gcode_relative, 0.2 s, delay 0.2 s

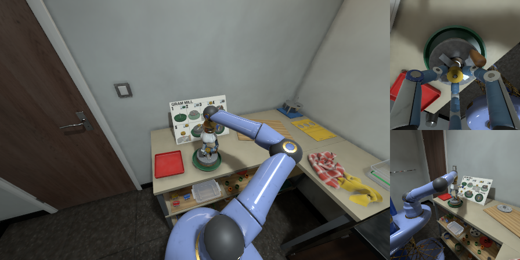R 448 -187 102, 0 0 -100, -100 2 0, 33, tips 0 -25 145, 20 13 146, -22 13 146. Base. Camera 16 113 682, 69 -35 -64, -45 -89 0

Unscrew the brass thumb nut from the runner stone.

G91 G1 X-0.3 Y-0.4 Z5.0 A0.0 B0.0 C-3.1 S38.1
